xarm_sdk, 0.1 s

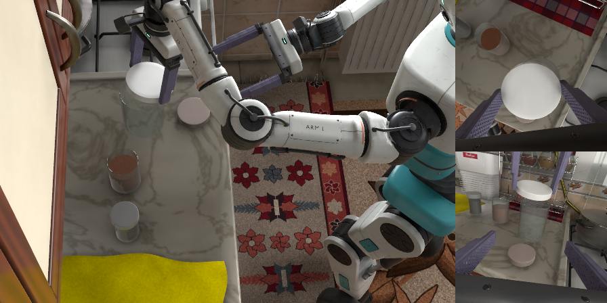R 476 265 1040, 46 85 -26, 88 -48 0, 128. L 557 428 1106, 4 19 -98, 98 -22 -1, 105. Camera -156 1067 2478, 30 -39 -87, -75 -66 4
right.set_servo_cartesian([475.8, 265.1, 1039.7, 179.9, -74.9, 61.7])
right.set_gripper_position(850)
left.set_servo_cartesian([556.7, 428.3, 1105.8, -179.6, -11.1, 77.3])
left.set_gripper_position(696)

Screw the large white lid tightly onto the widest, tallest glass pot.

right.set_servo_cartesian([475.7, 265.4, 1039.6, 179.9, -74.9, 61.7])
left.set_servo_cartesian([572.5, 425.0, 1095.8, -180.2, -11.8, 77.3])
left.set_gripper_position(630)
